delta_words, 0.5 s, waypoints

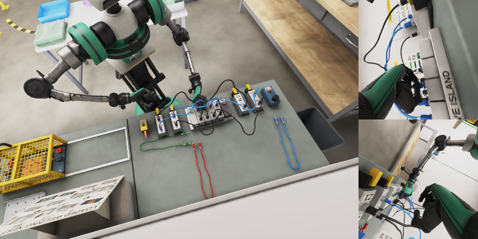R -215 810 532, 87 26 -42, 43 0 90, 12, tips 17 28 107, 17 66 108, 6 43 74, -10 40 66, -21 39 59. L 80 909 537, 68 25 -69, 62 32 72, 0, tips 14 -37 105, 19 -56 108, 7 -45 63, -11 -43 56, -22 -42 51. Base. Camera 992, -8 89 45, 100 9 0

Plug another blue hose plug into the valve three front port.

R right 1 near 1 tipaway 0 close 1t500500500i500500501m500500500r500500500l500500500 L right 2 down 13 away 1 tipaway 0t506485492i504516490m500500500r500500500l500500500
